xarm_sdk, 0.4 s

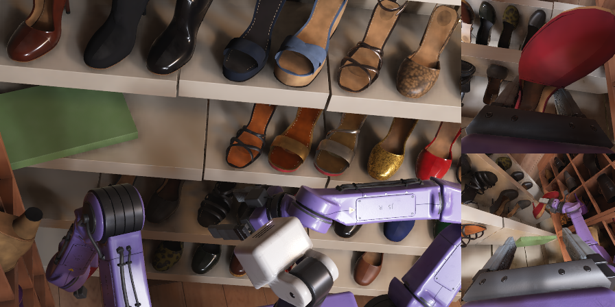R 339 22 398, 45 59 -67, -75 66 7, 94. L 502 307 79, 71 -24 -66, 32 95 0, 66. Camera -265 263 1479, 56 -21 -80, -21 -97 10
right.set_servo_cartesian([339.2, 22.4, 398.3, 174.4, 47.5, -135.2])
right.set_gripper_position(850)
left.set_servo_cartesian([501.7, 306.5, 79.0, -179.8, 48.4, 161.6])
left.set_gripper_position(598)

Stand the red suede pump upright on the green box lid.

right.set_servo_cartesian([344.8, 19.9, 391.8, 175.3, 49.5, -131.2])
left.set_servo_cartesian([453.3, 241.4, 99.4, -174.8, 51.5, 144.9])
left.set_gripper_position(509)
